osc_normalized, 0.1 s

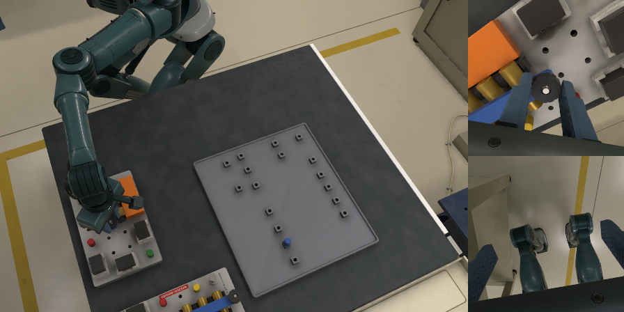R 416 -29 228, 0 0 -100, 0 -100 0, 110. L 467 590 74, 0 1 -100, 87 49 0, 29. Base. Camera 516 1039 1034, -35 -37 -86, -77 63 4

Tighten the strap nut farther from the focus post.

[0.000, 0.000, 0.000, 0.000, 0.000, 0.000, -1.00, 0.000, 0.000, 0.000, 0.000, 0.000, 0.000, 0.56, 0.000, 0.000, 0.000]
